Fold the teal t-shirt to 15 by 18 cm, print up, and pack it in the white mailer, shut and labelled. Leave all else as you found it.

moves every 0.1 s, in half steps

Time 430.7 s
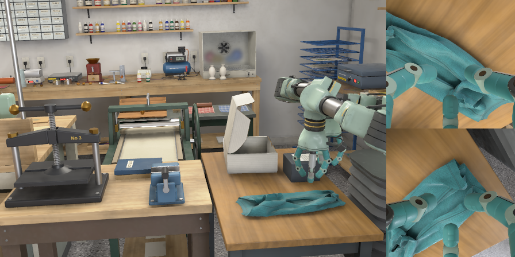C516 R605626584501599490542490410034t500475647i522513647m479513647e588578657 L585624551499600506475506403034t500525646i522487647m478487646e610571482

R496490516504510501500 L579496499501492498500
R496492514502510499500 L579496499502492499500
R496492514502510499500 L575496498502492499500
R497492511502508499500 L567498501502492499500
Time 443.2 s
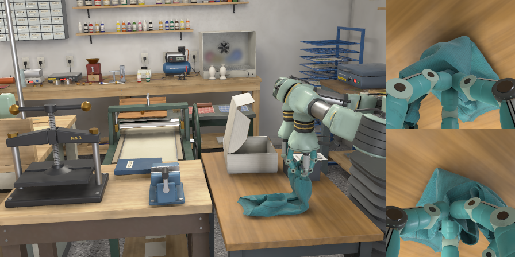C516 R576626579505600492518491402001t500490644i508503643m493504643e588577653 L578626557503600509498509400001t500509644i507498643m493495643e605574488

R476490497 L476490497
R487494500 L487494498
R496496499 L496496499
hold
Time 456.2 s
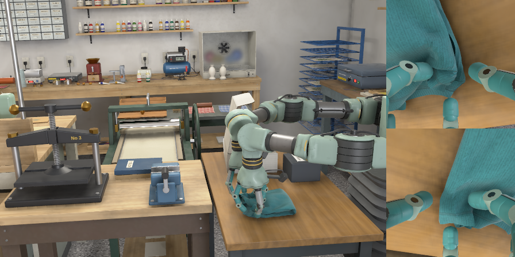C516 R536650577507599491490491401044t500470647i526515647m474515647e584591631 L540650547505599511525509404044t500530647i526485646m474485647e597589502

R502504501
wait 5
Li500500501
hold
hold
R505498503t500499500 L504500501t500501500i501499500
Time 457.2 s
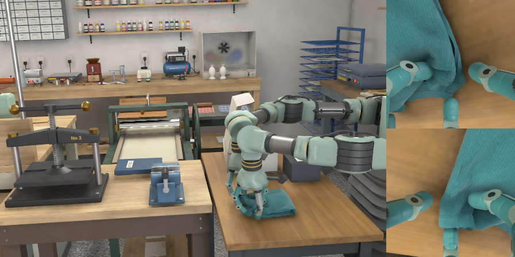C516 R536651577506599491490491401044t500470647i526515647m474515647e584591631 L540650547505599512526510404044t500530647i526485647m474485647e597590502

R505502503
R504504501 L502502501
R504506501 L502502501
R504506501i501500500
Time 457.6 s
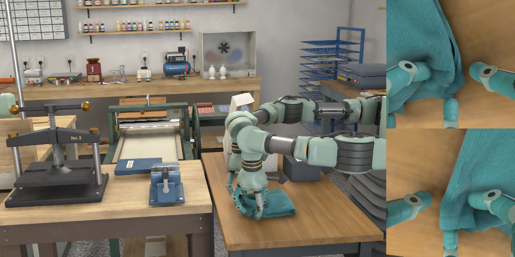C516 R536651577506599491490491401044t500469647i526515647m474515647e584592631 L540651547505599512526510404045t500531647i526484647m474485647e597590502

R504506501i501501499 L502502501i501500500
R504506501
R502506501 L502502501
R502504501
R504504501i502500501 L505502503
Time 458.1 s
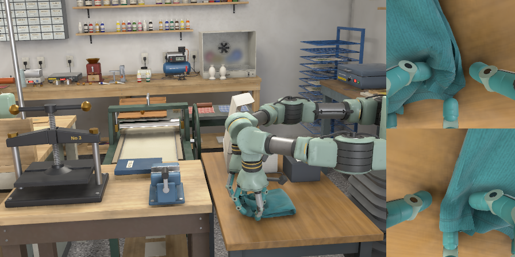C516 R536652577507599490490491401044t500469647i526516646m474515647e584592631 L540651548505599512526510404045t500531647i526485646m474485647e597590502

Rt500502499i500499500m504498499 Lt500497500i498501500m504502499
R506504498t500507498i493495498m510494496 L505502503t500493498i492505498m510505497
Rt500514495i485491494m517490492 L505502503t500498499i499501500m503502499
R506502498500500500500t500520492i476486488m524486486 Lt500491497i490506497m510506496
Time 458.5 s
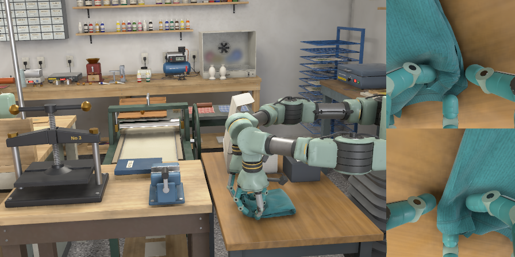C516 R537653577507599490490491401028t500477644i520512644m483509643e584593631 L541652548505599512526510404034t500526646i522487645m480488645e597591502

Rt500518492i477487488m521488488 Lt500502501i502499501m498499501
Rt500506499i491495497m508496498 L502500501t500496499i494503498m506503498
R502500501t500498503i499500502m500501503 L502500501t500503501i505498502m494497502
R504502501t500497503i501502503m498502504 L502502501t500502501i505498503
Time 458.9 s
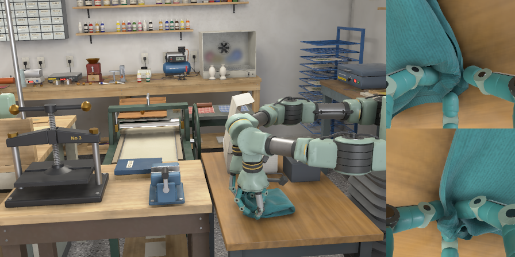C516 R537653576507599491490491401007t500486642i512506641m492503640e584593631 L541652548505599512526510404028t500524645i519488645m483490644e597591502

Rt500497502i502502502m497503503 L502502501i506497503m494497502
Rt500498502i502502503m498503503 Li505497503
R502504501t500498502i504503503m498503502 Li505497502
Rt500498502i505503504m498502502 L505504503i506497502
hold
Rm498501501
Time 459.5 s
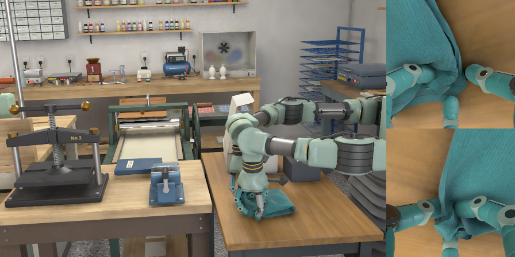C516 R537653577507599490490491401013t500483645i512507643m488507645e584593631 L541652548505599512526510404037t500526646i523487646m477487646e597591502

R504506501t500498501i505503503m498502501 Lt500498499i499501500m503501499
Rt500495501i507504503m495503501 Lt500492497i489506496m511506496
R506504500t500493502i509505504m492505502 L503502503t500484494i481511491m520511491
Rt500492502i509505504m492505502 L502502501t500483493i479513488m520512488
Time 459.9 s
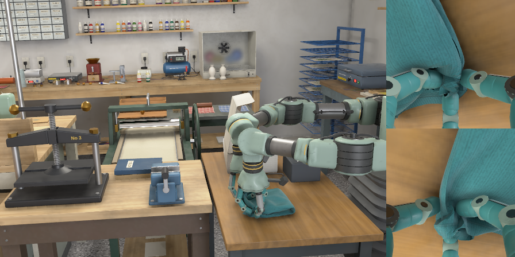C516 R537653577506599490490491401020t500481646i514508643m484509645e584593631 L541653548505599512526510404010t500515642i511493641m491495641e597591502

Rt500493501i510506504m492505501 Lt500490497i487508494m511507494
Rt500493501i510506504m493504501 L502502499t500498500i495503499m503501500
Rt500493501i511506504 L502502499t500501501i499501501m499499502
R504504501i511505504m496502501 Lt500501502i500500502m498498503
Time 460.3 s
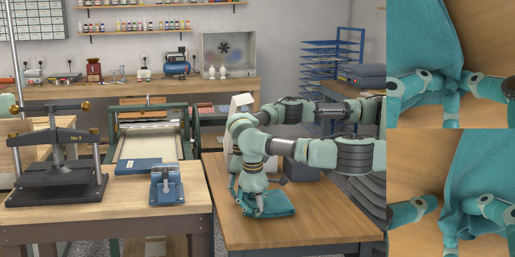C516 R537653576506599490490491401032t500475646i518512645m477513646e584593631 L541653548505599512525510404010t500515643i511494642m490495642e597591502

Rt500495502i511505504m497501501 L502504501t500502502i502499502m497498503
Ri510504504m499500501 Li503499502m497498502
Rm502499500 Li503499502
Rt500498501i508503503 Lt500501501i503499503m498498502
R504506501t500502500i499499500m504498499 Li504498503m498498501
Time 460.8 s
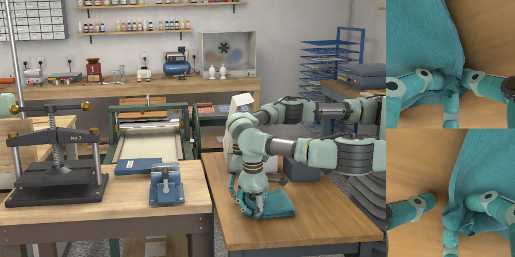C516 R537652576507599490490491401036t500474647i522513647m478513647e584593631 L541653548505599512526510404014t500517645i511493643m486492645e597591502

Rt500511496i487492495m513492494 Lt500503501i506497503m497498501
Rt500520491i476486487m523486487 L505504503t500505501i508496503m495497501
R504504501t500523488i472483482m527484482 Lt500505501i508495503m495497501
Rt500492504i509505505m491506505 L505502503t500505501i509495503m495497501
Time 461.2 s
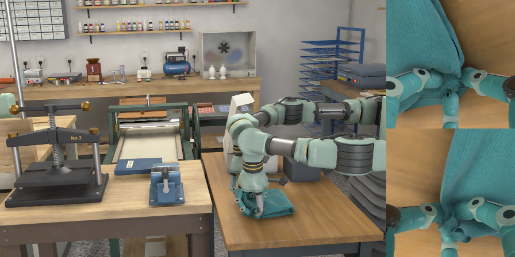C516 R537653576507599490490491401005t500488641i510505641m491503640e584593631 L541653548505599512525510404021t500520646i514491644m483490646e597591502

R502500501t500487507i513508507m486510508 Lt500505501i509495503
R502502501t500494503i504502503m496504504 Lt500499500i501500501m503502499
Rt500506497i494497498m509495496 Lt500492498i493505498m511506496
R506506498t500511495i489493495m515491492 Lt500485494i484510492m519511490
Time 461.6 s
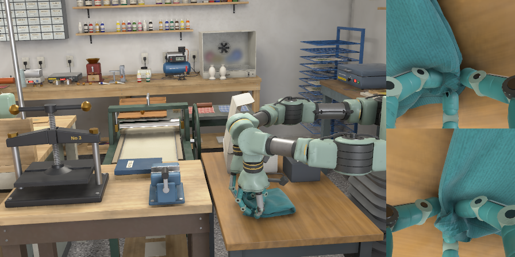C516 R537653576507599490490491401012t500484644i511506642m489506643e584593631 L541653549505599512525510404015t500516645i513492644m488493644e597591502

Rt500508497i491495496m511494494 Lt500483492i480512488m521512487
Rt500510495i486492492m514492491 L502504501t500486493i483511489
R502504501t500511495i485491491m516491490 Lt500491496i487508493m511506494
R504504501i486492492m515492491 Lt500493497i490506495m508504496
Rt500508497i488494494m513493493 L504502501t500496498i492505497m506503498
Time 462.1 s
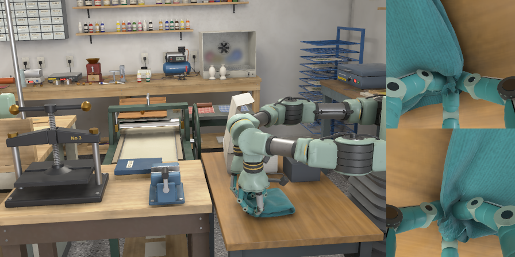C516 R538653576507599490490491401006t500488643i509505642m490504642e584593631 L541653549505599512525510404006t500512644i510494643m492496642e597591502

Rt500515492i481489487m521489486 Lt500490495i486509492m512507493
Rt500516491i479488486m522488484 L505504503t500488494i484510490m514508491
R504504501t500517490i478488484m523488483 Lt500482490i478513484m520511485
R506504498 L505504503t500481489i477514483m521512484
R506504498 L507504504m522512484
R508504498t500517490m524488483 Li477514483
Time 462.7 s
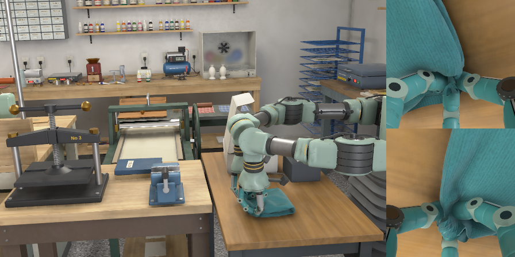C516 R538653576507599490490491401005t500488643i508504642m491504643e584593632 L541653549505599512526510404005t500512644i509495643m493496642e597591502

L507502504
Ri478488484 Lm522512483
Lt500481488i476514482
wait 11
R506500500 L504500501
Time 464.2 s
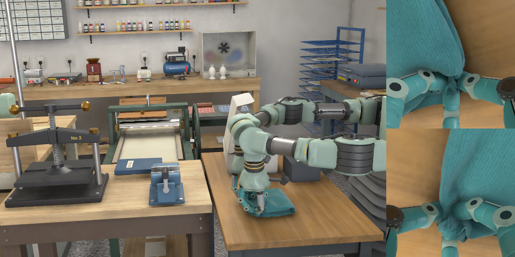C516 R538653576506599490490491401005t500488643i508504642m491504643e584593632 L542652550505599512525510404005t500512644i509495643m493497642e597591502

R506496500 L507496502500500500500
R511488501 L509490502499500502500
R511480501501500502500 L511482503
R515470502501500504500 L515474502499500502500
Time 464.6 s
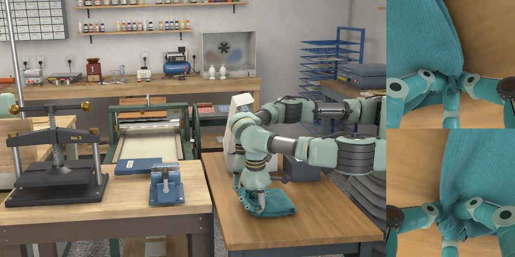C516 R539651576506599491490491401004t500488643i509504642m491504643e584592633 L543651550504599511525510404005t500512644i509495643m493497642e597590501

R515464502t500517490m524487482 L515468502499500502500
R517462501499500504500i477488483 L517464501499500504500
R515460502499500504500 L515464502497500505500
R515460502t500518489 L515462502
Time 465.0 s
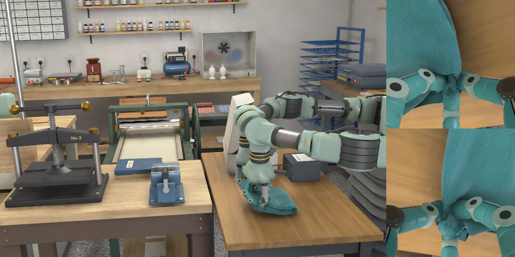C516 R541645576503600491490491401004t500488643i509504642m491504643e584588636 L545645550502599510525509404004t500512644i509495643m493497642e598587498

R515462502501500504500 L515464502497500503500
R515466502 L515468500499500502500
R513470502 L513472500499500502500
R511476503501500502500 L511478501
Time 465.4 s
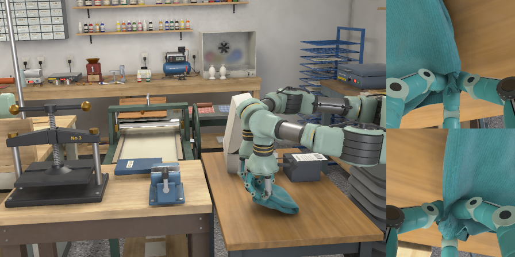C516 R543640576502600491491492401004t500488643i509504642m491504643e585584637 L547640550500600509525509404004t500512644i509495643m493497642e599583497

R507482502 L507484502501500502500
hold
R502494501
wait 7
R509494502 L509492502498500501500
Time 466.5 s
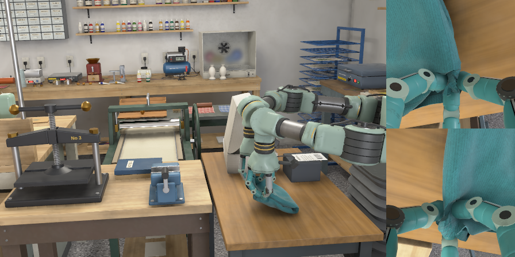C516 R544638576501600492491492401004t500488643i509504642m491504643e585583638 L547639550499600509525509404004t500512644i509495643m493497642e600582496

R513488502499500502500 L515486502499500502500
R524476503499500504500 L523476501
R533468505 L530468503499500504500
R543458504500500506500 L539460503499500504500
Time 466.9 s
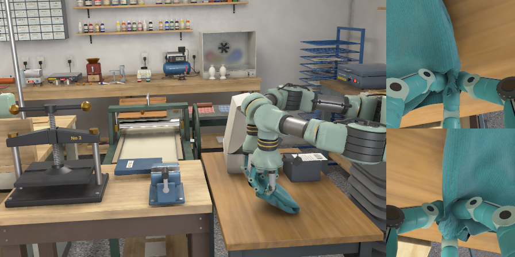C516 R547635576500600491491491401004t500488643i509504642m491504643e585581641 L550636550498600509525509404004t500512644i509495643m493497642e601580495

R547452504500500506500 L545454503498500507500
R550448506500498506500 L547448504498502507500
R550446506500498506500 L550448506498502507500
R548448506500498506500 L545448505500502506500
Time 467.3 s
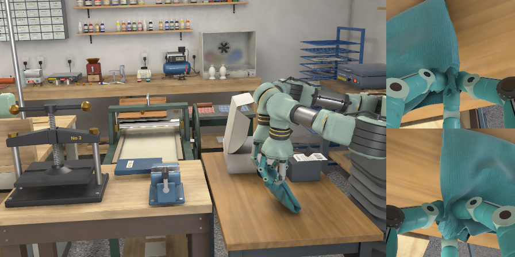C516 R554627577496599491492491401004t500488643i509504642m491504643e587576646 L557628551494600507524509403004t500512644i509495643m493497642e604575491

R546448507500500506500 L543450506500500506500
R542450508500500506500 L540450507500502506500
R540450509500500508500 L538450507497504505500
R538448509500500508500 L534446509498504507500
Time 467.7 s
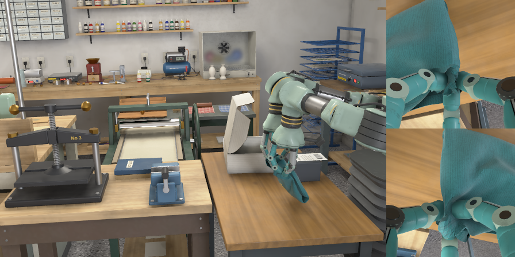C516 R561619578491599491492490401004t500488643i509504642m491504643e589571650 L564620552490599507523509403004t500512644i509495643m493497642e606570488

R539446511501500510500 L535444512498506509500
R541442513501500510500 L536442514498506509500
R542440514501502510500 L538442514498506509500
R543438516501502510500 L538440516499506511500
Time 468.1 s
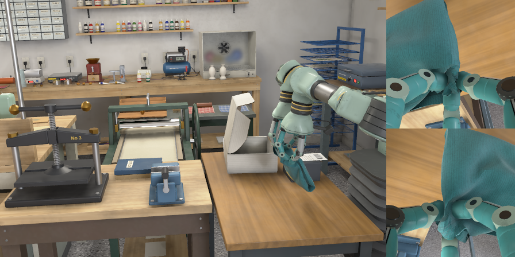C516 R568610580485598491493490401004t500489643i509504642m491504644e592564653 L569611554485599506519509402004t500512644i509495643m492497642e609564488

R541438517501502510500 L536438516499508511500
R541440517501500510500 L536438516499508511500
R538440516503500510500 L534440517499508511500
R536442516501500510500 L532442517499506511500
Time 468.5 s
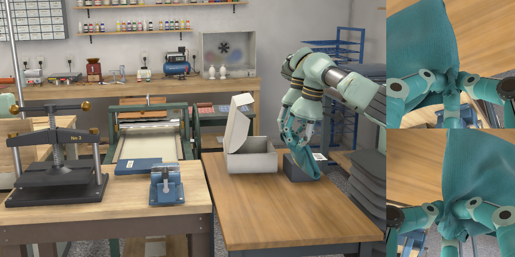C516 R574599583479597492493490401004t500489643i509504642m491504644e596557656 L575600557479597507514510401004t500512644i509495643m492497642e612557489

R536446514501502510500 L530446516499506511500
R532452515500502508500 L527450515498506509500
R529456512502502508500 L525456513498506509500
R524460511502500508500 L522462512498504507500
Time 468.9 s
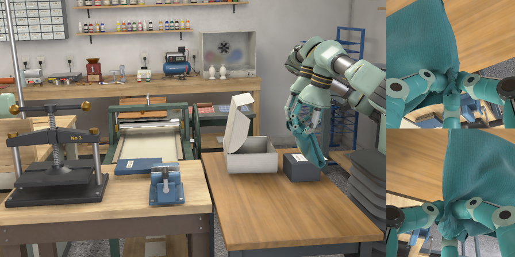C516 R579591586473596492492490401004t500489643i509504642m491504644e600551658 L580592559473596507510510401004t500512644i508495643m492497642e615551490

R519468509 L520468511498504507500
R515476508499500504500 L515476508499502504500
R510482505 L510482505499502504500
hold
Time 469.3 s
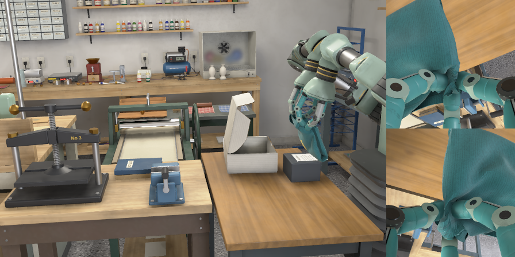C516 R582586587470595493493490401004t500489643i509504642m491504644e602548659 L582587561470595506508509401004t500512644i508495643m492497642e616548491

R504494501501500502500
hold
hold
hold
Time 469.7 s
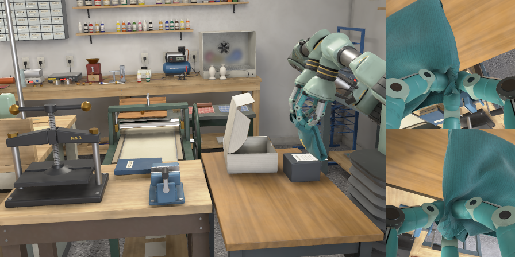C516 R582586587470595493493490401004t500489643i509504642m491504644e603547659 L582587561470595506507509401004t500512644i508495643m492497642e617548491

hold
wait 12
B500499500
B500494500
B500484500
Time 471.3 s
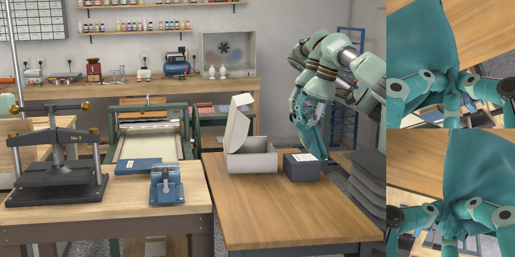C516 R582586588470595493493491401004t500489643i509504642m491504644e602547660 L582587561470595507508509401004t500512644i508495643m492497642e617548492

L502496506500500500500 B500473501
B500462501
B500453500
B500446500
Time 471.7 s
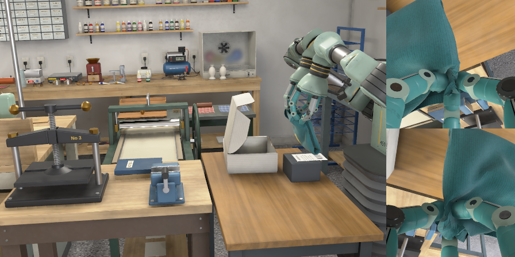C516 R580586605470595493493490401004t500489643i509504642m491504644e601547675 L580587579470595507508509401004t500512644i508495643m492497642e615547507

B500440501
L503498497 B500435501
B500431501
B500430500
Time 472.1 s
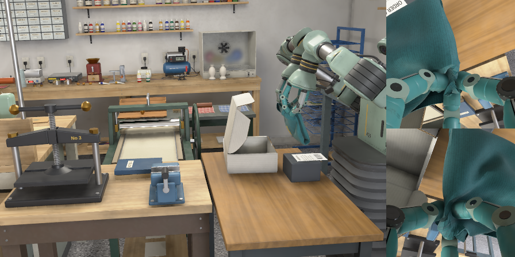C516 R578586631470595493493490401004t500489643i509504642m491504644e599547700 L579587605470595507508510401004t500512644i508495643m492497642e614548532

B500430501
B500431501
B500434501
B500440500
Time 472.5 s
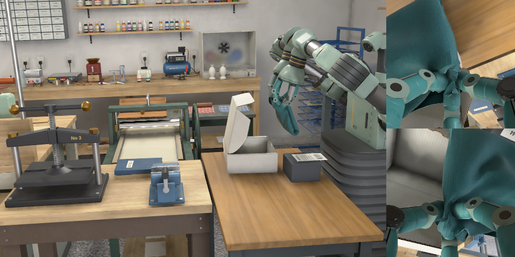C516 R576586660470595492493490401004t500489643i509504642m491504644e596547728 L576587633470595506508509401004t500512644i508495643m492497642e612548560

B500447500
B500455500
B500463501
B500473501
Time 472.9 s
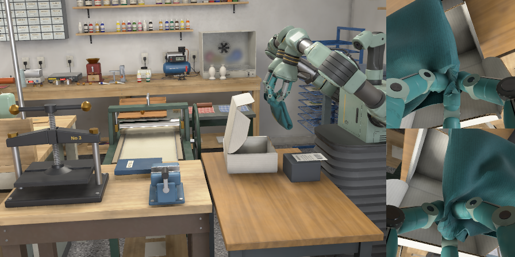C516 R574586677470595492493490401004t500489643i509504642m491504644e595547747 L575587651470595506508509401004t500512644i508495643m492497642e610548579

B500484500
hold
hold
hold
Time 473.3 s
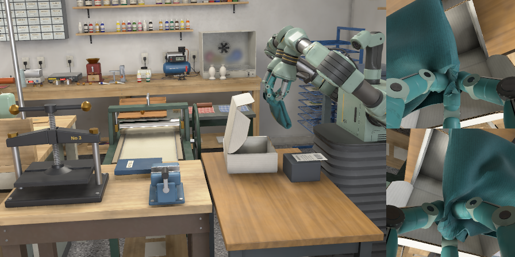C516 R574586679470595493493490401004t500489643i509504642m491504644e594547751 L575587653470595507508509401004t500512644i508495643m492497642e610548583

hold
hold
hold
hold
